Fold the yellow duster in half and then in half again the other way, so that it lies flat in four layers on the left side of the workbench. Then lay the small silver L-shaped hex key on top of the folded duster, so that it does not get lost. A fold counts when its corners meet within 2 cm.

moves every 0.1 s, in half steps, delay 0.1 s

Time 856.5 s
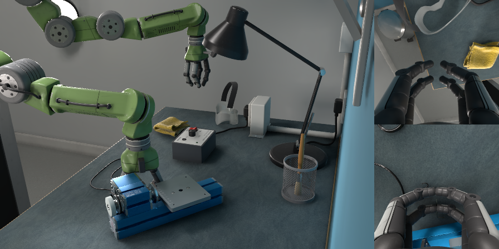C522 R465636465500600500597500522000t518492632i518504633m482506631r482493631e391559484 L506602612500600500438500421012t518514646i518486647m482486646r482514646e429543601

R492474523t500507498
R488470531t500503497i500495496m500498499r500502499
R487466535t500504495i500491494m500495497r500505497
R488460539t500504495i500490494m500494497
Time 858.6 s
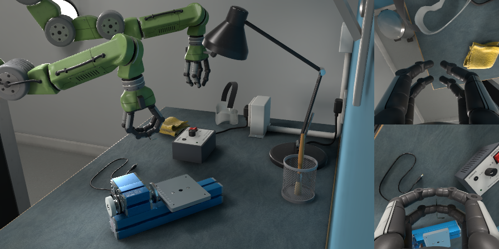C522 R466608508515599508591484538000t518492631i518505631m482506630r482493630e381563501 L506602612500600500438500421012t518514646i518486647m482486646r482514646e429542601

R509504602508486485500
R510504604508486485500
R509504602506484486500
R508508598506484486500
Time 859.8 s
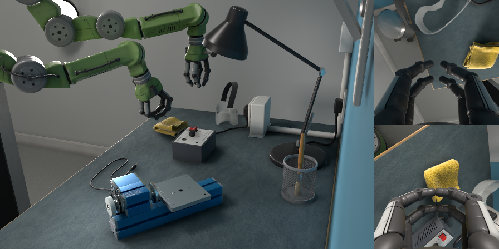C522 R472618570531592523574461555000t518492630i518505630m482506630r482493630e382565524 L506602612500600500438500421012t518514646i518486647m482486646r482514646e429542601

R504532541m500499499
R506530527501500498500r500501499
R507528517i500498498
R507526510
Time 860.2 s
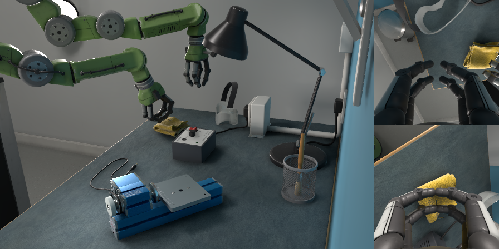C522 R473626580532592524573460555000t518492630i518505630m482506630r482493630e385561530 L506602612500600500438500421012t518514646i518486647m482486646r482514646e429542601

R507524504t500503498i500496497m500497498r500503498
R502516501t500504498i500494497m500496498r500504498
R500506500
Rt500504499i500494498m500495498r500505498
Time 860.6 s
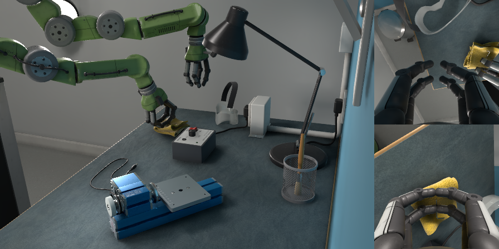C522 R475631582532591524573460555000t518492630i518504630m482506630r482493630e387559531 L506602612500600500438500421012t518514646i518486647m482486646r482514646e429542601

Rt500505499i500493498
Ri500493497
hold
hold
Rt500505497
R497498497t500506497i500492496
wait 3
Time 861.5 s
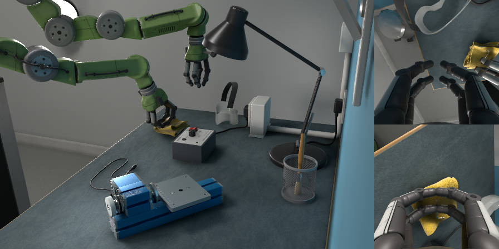C522 R475631581532591524573460555000t518493631i518505632m482506630r482493630e387559531 L506602612500600500438500421012t518514646i518486647m482486646r482514646e429542601

Rt500504498i500494496m500496498r500504498
Rt500497499i500502498m500503499r500497499
Rt500490500i500511499m500510500r500490500
Rt500488501i500514500m500513501r500488501
Rt500491500i500511500m500510501r500488501
Ri500506500r500490501
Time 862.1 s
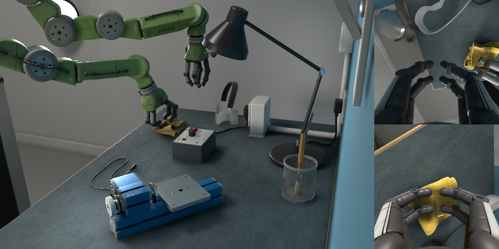C522 R475631582533591524573459555016t518483632i518515631m482516631r482485630e387559531 L506602612500600500438500421012t518514646i518486647m482486646r482514646e429542601

Rt500498499r500492501
hold
Rt500499500r500495502
Rr500496502
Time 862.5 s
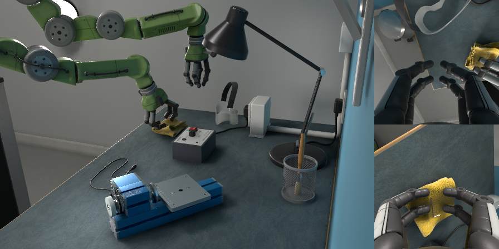C522 R475631582532591524573460555023t518480630i518519631m482519631r482480630e387559531 L506602612500600500438500421012t518514646i518486647m482486646r482514646e429542601

R495492497r500497502
R495478497
R496462495r500498501
R498444492t500501500r500500501
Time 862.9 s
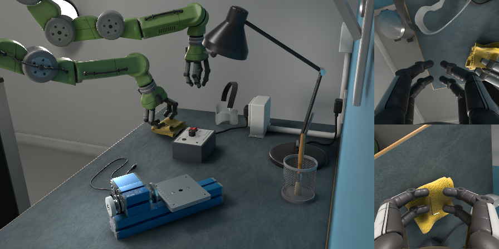C522 R475628581532591524573460555023t518480630i518519631m482519631r482478631e386560531 L506602612500600500438500421012t518514646i518486647m482486646r482514646e429542601

R497434488r500503499
R495428485
R494420481r500503499
R494414479
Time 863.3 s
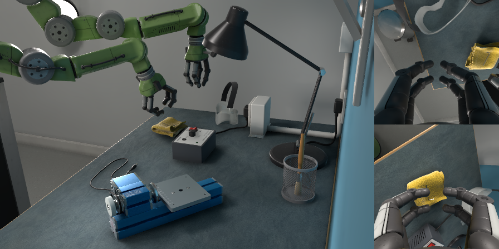C522 R474612578533591524573459555022t518481630i518519631m482519631r482480631e384560528 L506602612500600500438500421012t518514646i518486647m482486646r482514646e429542601

R493410477
R493412477
R495430483
R497462490
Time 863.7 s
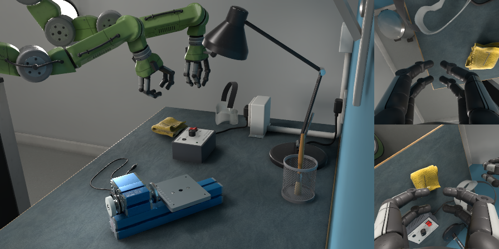C522 R474596574533591525573459555022t518481630i518519631m482519631r482481631e384558527 L506602612500600500438500421012t518514646i518486647m482486646r482514646e429542601

R497486497
hold
hold
hold
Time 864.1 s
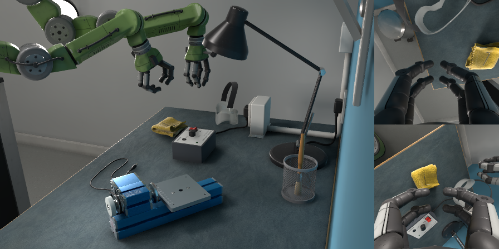C522 R473594573533591524573459555022t518481630i518519631m482519631r482481631e385557527 L506602612500600500438500421012t518514646i518486647m482486646r482514646e429542601

hold
hold
hold
hold
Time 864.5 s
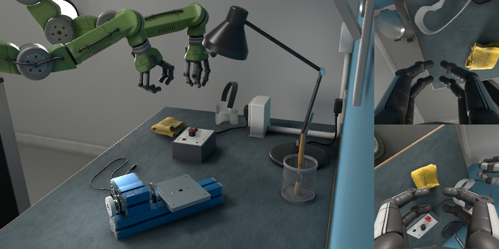C522 R473594573533591524573459555022t518481630i518519631m482519631r482481631e385557527 L506602612500600500438500421012t518514646i518486647m482486646r482514646e429542601

hold
hold
hold
hold
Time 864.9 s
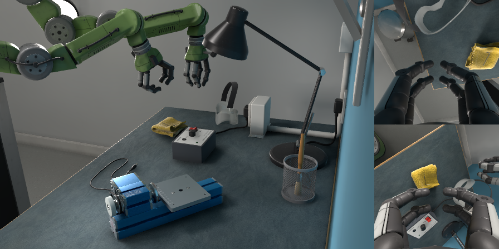C522 R473594573533591524573459555022t518481630i518519631m482519631r482481631e385557527 L506602612500600500438500421012t518514646i518486647m482486646r482514646e429542601

done
